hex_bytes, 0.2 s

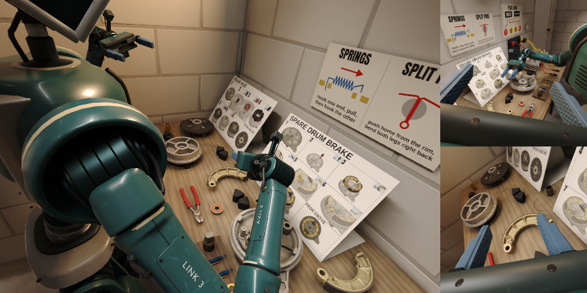R 110 398 568, -20 43 88, 97 22 11, 65. L -267 144 781, 81 7 -58, -58 25 -77, 110. Base. Camera 1454, 4 54 84, 100 -7 0

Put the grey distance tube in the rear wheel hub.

8478F9A796C5703853687800800800800800800000800800800
